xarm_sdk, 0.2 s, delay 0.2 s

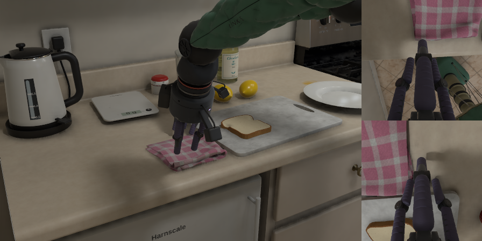R 727 -358 22, 21 22 -95, 95 -28 15, 41. L 664 -153 80, 22 -26 -94, -36 -92 17, 32. Camera 446 543 443, 28 -88 -39, -95 -30 -2
right.set_servo_cartesian([727.0, -358.4, 21.9, 171.2, -15.8, 76.2])
right.set_gripper_position(343)
left.set_servo_cartesian([664.0, -152.8, 79.8, 169.8, -17.3, -18.2])
left.set_gripper_position(266)

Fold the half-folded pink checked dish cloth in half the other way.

right.set_servo_cartesian([731.9, -356.4, 60.7, 171.0, -15.6, 76.3])
right.set_gripper_position(349)
left.set_servo_cartesian([663.6, -152.6, 80.3, 169.7, -17.3, -18.2])
